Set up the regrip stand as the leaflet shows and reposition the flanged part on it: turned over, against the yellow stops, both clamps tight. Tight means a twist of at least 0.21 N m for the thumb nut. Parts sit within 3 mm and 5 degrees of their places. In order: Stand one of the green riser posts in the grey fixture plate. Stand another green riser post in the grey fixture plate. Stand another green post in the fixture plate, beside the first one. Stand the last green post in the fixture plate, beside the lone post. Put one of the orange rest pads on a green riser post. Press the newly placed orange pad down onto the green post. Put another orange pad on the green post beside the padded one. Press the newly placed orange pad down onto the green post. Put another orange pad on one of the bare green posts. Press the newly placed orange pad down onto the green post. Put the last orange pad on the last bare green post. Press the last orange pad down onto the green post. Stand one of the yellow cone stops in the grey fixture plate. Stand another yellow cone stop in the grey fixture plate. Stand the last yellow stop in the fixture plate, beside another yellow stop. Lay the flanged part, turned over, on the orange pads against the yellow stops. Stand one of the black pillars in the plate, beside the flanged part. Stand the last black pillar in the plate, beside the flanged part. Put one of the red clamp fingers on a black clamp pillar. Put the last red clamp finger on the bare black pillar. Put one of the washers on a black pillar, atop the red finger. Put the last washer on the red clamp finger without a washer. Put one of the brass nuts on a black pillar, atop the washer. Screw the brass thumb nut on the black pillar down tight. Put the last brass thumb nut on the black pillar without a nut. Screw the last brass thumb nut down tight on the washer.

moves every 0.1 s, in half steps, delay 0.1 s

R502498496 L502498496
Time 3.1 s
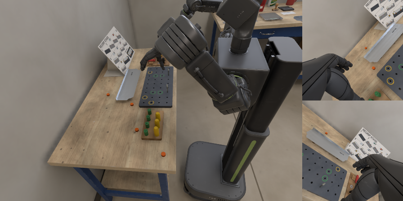C542 R530603511500600500404500529080t513490603i518589604m503590605r489590602l476588586e623579522 L492604425500600500596500471080t513510603i518411604m503410605r489410602l476412586e514541344

R502494496 L502494496
R502482498e500484500 L502482498e500484502
R500464498e498466502 L500464498e500466502
R500446498e498452502 L500446498e500450500
R501434496e496446503 L501436496e500446498
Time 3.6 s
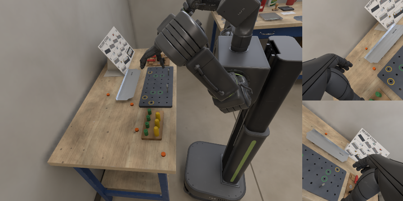C542 R530600511500600500404500529080t513490603i518589604m503590605r489590602l476588586e623577521 L492601425500600500596500471080t513510603i518411604m503410605r489410602l476412586e514539344

R502434496e496446501 L502436496e500446498
R502440496e498446502 L502442496e500446500
R502444496e500446500 L502444496e500446500
R502446498e500446500 L502446498e500446502
R502448498e500446500 L500448498e498446502
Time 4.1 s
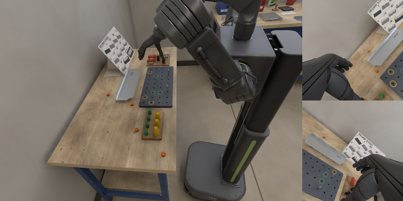C542 R530587511500600500404500529080t513490603i518589604m503590605r489590602l476588586e623566522 L492588425500600500596500471080t513510603i518411604m503410605r489410602l476412586e514528343

R501458496e502446498 L501458496e496446503
R501472496 L501474496
hold
hold
hold
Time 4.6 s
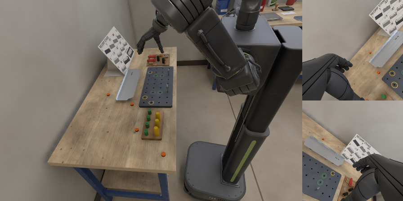C542 R530581511500600500404500529080t513490603i518589604m503590605r489590602l476588586e623557522 L492582425500600500596500471080t513510603i518411604m503410605r489410602l476412586e514519344

hold
B500498501
R502498496 B501492502
B502483505
B503474509
B505466512
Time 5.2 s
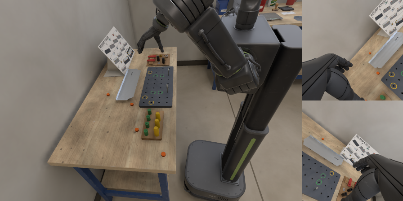C542 R530580513500600500404500528080t513490603i518589604m503590605r489590602l476588586e623557525 L493582427500600500596500472080t513510603i518411604m503410605r489410602l476412586e515519347

B506458513
B506452515
B507447517
B508444519
B508442519
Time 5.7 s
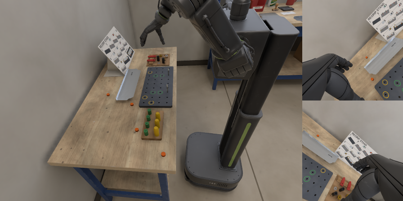C542 R527581536500600500403500523080t513490603i518589604m503590605r489590602l476588586e620557550 L495582447500600500597500477080t513510603i518411604m503410605r489410602l476412586e521519366

B508442519
B508443518
B507446517
B506451516
B506458514
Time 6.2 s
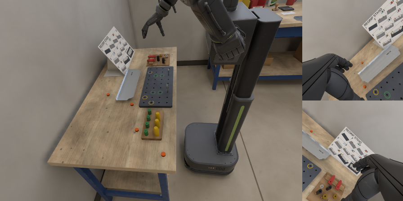C542 R522581562500600500401500516080t513490603i518589604m503590605r489590602l476588586e614557582 L496582472500600500599500484080t513510603i518411604m503410605r489410602l476412586e528519392

B505465512
B503473509
B502481506
B501491503
hold
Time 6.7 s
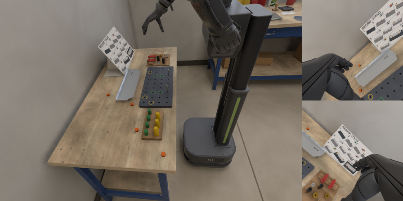C542 R519581574500600500401500512080t513490603i518589604m503590605r489590602l476588586e609557601 L496582483500600500599500488080t513510603i518411604m503410605r489410602l476412586e531519406

hold
hold
hold
hold
hold
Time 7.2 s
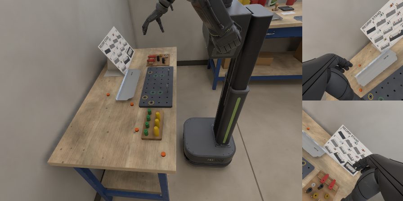C542 R519581574500600500401500512080t513490603i518589604m503590605r489590602l476588586e609557601 L496582483500600500599500488080t513510603i518411604m503410605r489410602l476412586e531519407

hold
hold
hold
R501498494498500500500
R500500486490500501500
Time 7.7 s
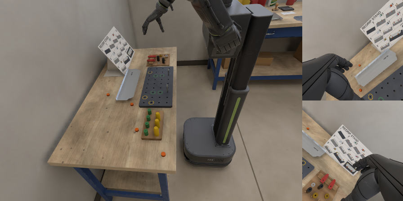C542 R519581574500600500401500512080t513490603i518589604m503590605r489590602l476588586e609557601 L496582483500600500599500488080t513510603i518411604m503410605r489410602l476412586e531519407

R496502469477498503500e498504502
R491502446461498505500e498500500
R486498424443500505500e498500502
R482486405423502504500e496500501
R478470390402506505500e494506503
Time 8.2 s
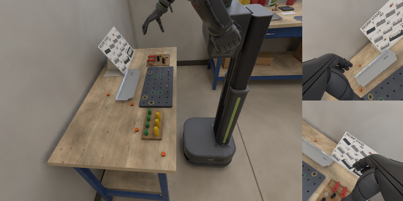C542 R517581565498597476401501511080t513490603i518589604m503590605r489590602l476588586e608557601 L496582483500600500599500488080t513510603i518411604m503410605r489410602l476412586e531519407

R473450386383514503500e493510505
R466424391363524498500e489514507
R456398407344534492500e487518508
R441380440327546482500e483520510
R425380488314556470500e478524511
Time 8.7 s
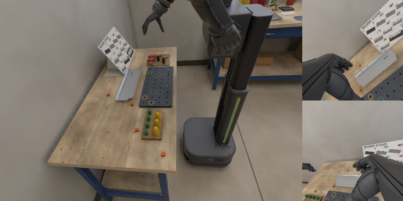C542 R510566541490543410403516518080t513490603i518589604m503590605r489590602l476588586e607559602 L496582483500600500599500488080t513510603i518411604m503410605r489410602l476412586e531519407

R409400545304566454500e474530513
R399446598298576437500
R395512640296582421500
R404588661302586408500e470542514
R427660660309586399500e466546512
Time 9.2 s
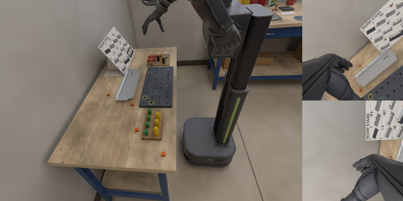C542 R489549556440439448429570500080t513490603i518589604m503590605r489590602l476588586e601565605 L496582483500600500599500488080t513510603i518411604m503410605r489410602l476412586e531518407

R458716638321586390500e464544509
R492748606331582387500e469540508
R525754568341578387500
R552738533351576392500
R570710505362574399500
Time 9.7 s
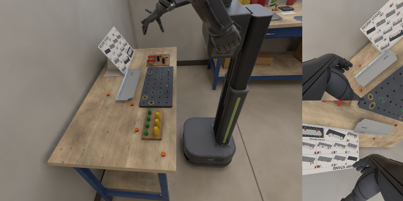C542 R481590583409493541466571438080t513490603i518589604m503590605r489590602l476588586e595573607 L496582483500600500599500488080t513510603i518411604m503410605r489410602l476412586e532519407

R577674484373572407500
R574636473384568416500
R567604466395564424500
R557574465410558436500
R547552468422552446500
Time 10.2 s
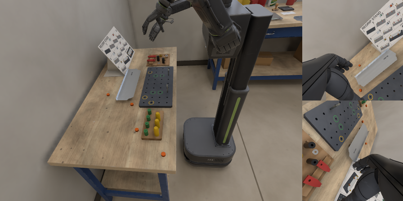C542 R498630581465587536455518413080t513490603i518589604m503590605r489590602l476588586e592578607 L496582483500600500599500488080t513510603i518411604m503410605r489410602l476412586e532519407

R536534472435544455500
R527520477450536463500
R518510482465526473500
R509506489480516483500
R505502493489508493500
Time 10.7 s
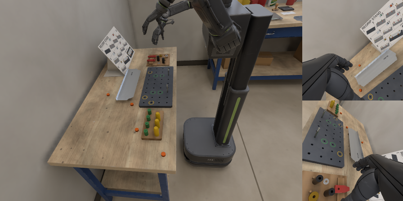C542 R505637575498600503434501424080t513490603i518589604m503590605r489590602l476588586e591580607 L496582483500600500599500488080t513510603i518411604m503410605r489410602l476412586e532519407

hold
hold
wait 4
R504496497
hold
hold
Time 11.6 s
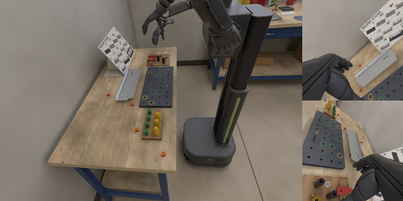C542 R505637575500600500433500426080t513490603i518589604m503590605r489590602l476588586e590581607 L496582483500600500599500488080t513510603i518411604m503410605r489410602l476412586e532519407

hold
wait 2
Lr500503501
Li501500500m501500500r500520500l501510505
Li502500500r501549484l504536503
Lm502500500r502550462l506553484
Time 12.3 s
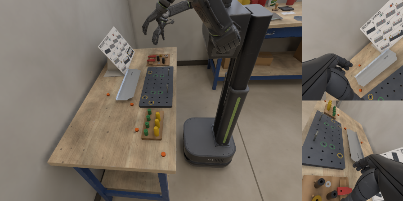C542 R505637575500600500433500426080t513490603i518589604m503590605r489590602l476588586e591580607 L496582483500600500599500488080t513510603i518411604m504410605r489424603l477418589e532519407

Lr502532458l505542462
Ll502518463
hold
Ll500500495
L501506492500502500500t500497501i500507501m500504500r500499496l500499497
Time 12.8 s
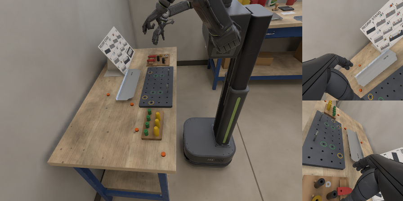C542 R505637575500600500433500426080t513490603i518589604m503590605r489590602l476588586e591580607 L496582483500600500599500488080t513511603i520411604m505411605r492467559l482468552e532519407

L495528473500508500500t500491501i500512501m500509500
L490554452500516500500t500489501i500514500m500512500
L485578431500522500500t500489500i500512500m500512500r500500499
L483594417500526500500t500489500i500512500m500512500e481558417
L481600413500528500500t500488500i500506500m500512500e483566411
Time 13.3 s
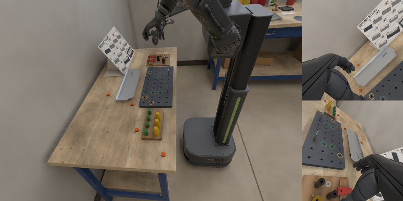C542 R505637575500600500433500426080t513490603i518589604m503590605r489590602l476588586e591580607 L494591476500600499598500479059t513498604i520428605m505424605r492466556l482467550e529523400

L483602413500530500500t500488500i500505500m500510500e486582405
L485602415500530500500t500496500i500504500m500505500e484612393
R502500498 L483602413500530500500t500497500m500503500e491640386
L481604411500528500500t500497500m500502500e507654386
L479604411500528500500t500501500m500501500e525648398
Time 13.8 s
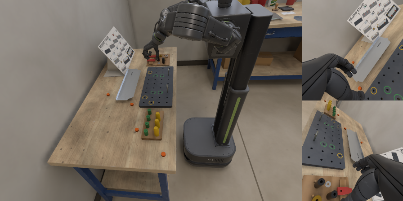C542 R505637575500600500433500426080t513490603i518589604m503590605r489590602l476588586e591580607 L490612458500600500591500459038t513487605i520436605m505436605r492466556l482467550e526542380

L481604411500528500500t500498500i500501500m500502500e544636411
L481602411500528500500m500501500e556616425
L481602411500528502500m500499500e560596439
L481602411500528502500m500499500e559576453
L479602411500528502500i500499500e551562464
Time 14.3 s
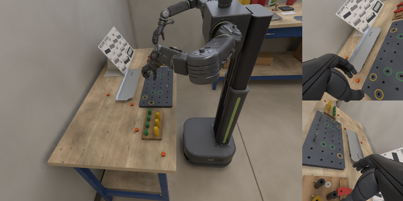C542 R505637574500600500433500426080t513490603i518589604m503590605r489590602l476588586e591580607 L485633441501600500581500441034t513485605i520438605m505437605r492466556l482467550e534569361

L479602413500528502500e542548473
L479602413500528500500e530538486
L481600415500528502500e517530492
L482590423500526502500
L486572436500520502500
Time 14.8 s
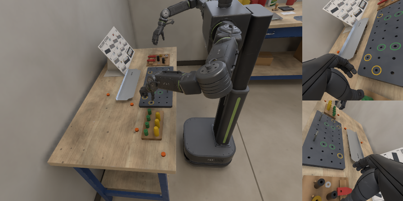C542 R505637574500600500433500426080t513490603i518589604m503590605r489590602l476588586e591580607 L481655423501600500567500426035t513484605i520437605m505437605r492466556l482467550e542579356

L491544459500512502500
hold
hold
hold
hold
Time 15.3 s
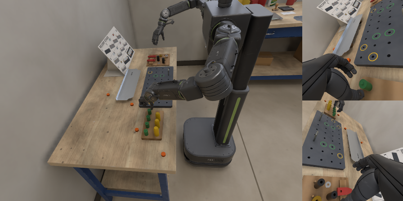C542 R505637574500600500433500426080t513490603i518589604m503590605r489590602l476588586e591580607 L479662417500600500562500421035t513484605i520437605m505437605r492466556l482467550e542582356

hold
hold
hold
L504498501500502500500
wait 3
L500522502
L498544504e480522512
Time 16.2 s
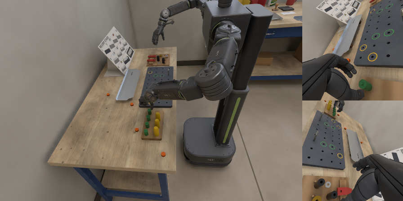C542 R505637574500600500433500426080t513490603i518589604m503590605r489590602l476588586e591580607 L480662417500600500561500421035t513484605i520437605m505437605r492466556l482467550e542582356

L499558504e474524515
L500554502
L502536502
hold
hold
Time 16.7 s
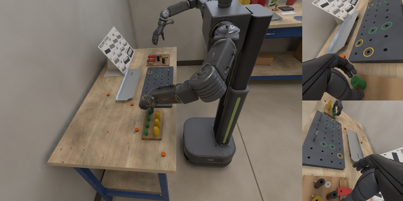C542 R505637574500600500433500426080t513490603i518589604m503590605r489590602l476588586e591580607 L479672417500600500561500421035t513484605i520437605m505437605r492466556l482467550e538585359

hold
L502500498
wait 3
Lt500495500i500505500m500505500
hold
Lt500495500i500505500m500505500
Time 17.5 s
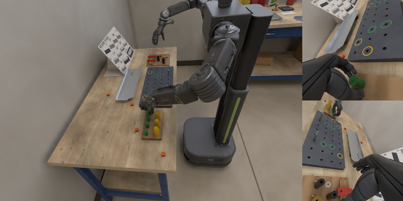C542 R505637574500600500433500426080t513490603i518589604m503590605r489590602l476588586e591580607 L479672417500600500561500421033t513483605i520438605m505438605r492466556l482467550e538585359

Lt500495500i500505500m500505500
Lt500495500i500505500m500505500
Lt500495500i500505500m500505500
Lt500496500i500505500m500505500
Lt500499500i500501500m500501500
